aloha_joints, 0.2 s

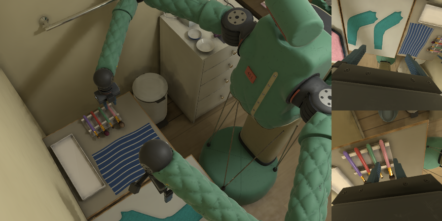R joints 77 71 -90 116 -99 81 -45, 658 -413 883, 0 0 -100, -100 -1 0, 36. L joints 89 39 -63 104 95 -115 66, 738 155 1235, 0 0 -100, 0 -100 0, 110. Torso joints 677. Base. Camera 908 455 2224, -29 -44 -85, -84 55 0
[1.545, 0.675, -1.100, 1.820, 1.661, -2.014, 1.160, 1.00, 1.346, 1.233, -1.565, 2.023, -1.734, 1.409, -0.780, 0.33, 0.677, 0.000, 0.000, 0.000]

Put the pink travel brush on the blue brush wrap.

[1.545, 0.674, -1.100, 1.819, 1.661, -2.014, 1.160, 1.00, 1.321, 1.224, -1.572, 2.008, -1.754, 1.384, -0.790, 0.28, 0.677, 0.000, 0.000, 0.000]
